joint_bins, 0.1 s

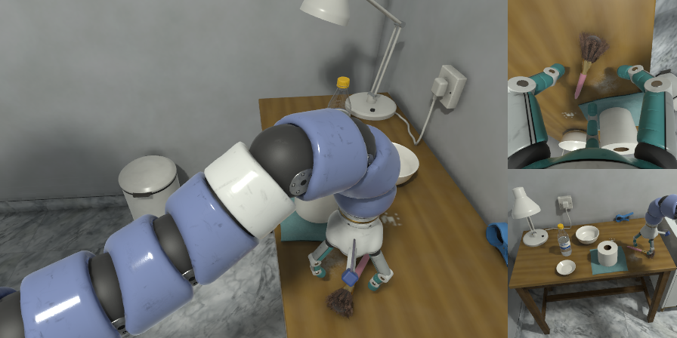R joints -12 23 -8 13 -5 -38 -106, 862 136 784, 6 7 -100, -65 76 2, 85, tips 0 -53 147, 42 25 147, -42 24 147. Torso joints 432. Camera 691 -216 1320, 2 76 -64, 100 -5 -3

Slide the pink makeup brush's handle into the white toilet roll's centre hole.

140 129 120 125 122 129 124 140 128 130 128 125 126 128 131 126 128 126
